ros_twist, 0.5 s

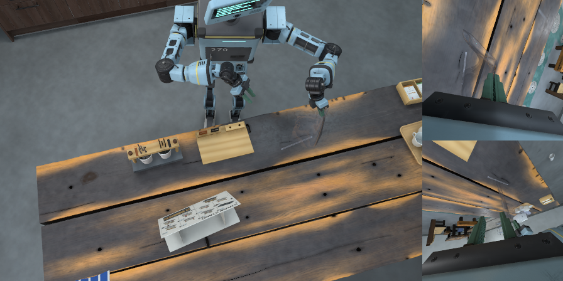R 462 111 1171, 30 64 -71, -91 42 0, 32. L 519 484 1117, 30 38 -87, 84 32 43, 2. Base. Camera 1390 -88 2741, -40 0 -92, -1 100 0

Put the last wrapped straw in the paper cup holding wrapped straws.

right_twist: {linear: {x: 0.000, y: 0.000, z: 0.000}, angular: {x: 0.00, y: 0.00, z: 0.00}}
right_gripper: {position: 0.032}
left_twist: {linear: {x: 0.019, y: 0.235, z: -0.009}, angular: {x: 0.01, y: -0.02, z: 0.21}}
left_gripper: {position: 0.000}
cmd_vel: {linear: {x: 0.000, y: 0.000}, angular: {z: 0.000}}
